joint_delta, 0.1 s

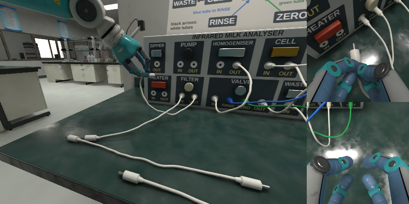R joints 79 102 -57 130 -96 69 9, 449 -368 229, 57 0 -82, -57 -71 -40, 22, tips 0 -18 123, 18 0 123, 0 18 123, -18 0 123. L joints 91 72 -86 109 -99 36 -19, 568 193 153, 54 -45 -71, -6 -86 50, 0, tips 0 2 121, 6 0 123, 0 -10 122, -9 0 122. Torso joints 344. Base. Head 19 19. Camera 166 30 196, 89 31 -33, 32 -95 0

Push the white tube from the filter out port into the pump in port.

R500500500500500500500501t500500500i500500500m500500500r500500500 L500500500500500500500500t500481485i469500474m500529477r529500477
